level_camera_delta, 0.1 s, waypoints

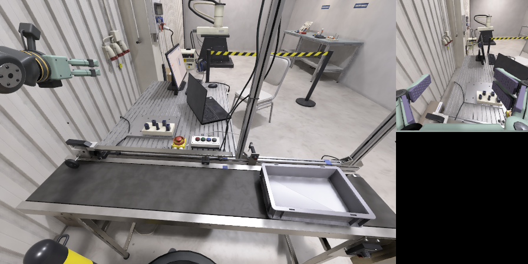R -387 133 490, -15 25 96, 99 9 13, 120. Base. Camera 581, 0 63 78, 100 0 0

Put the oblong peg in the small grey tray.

R507509505501500499460 B500499500
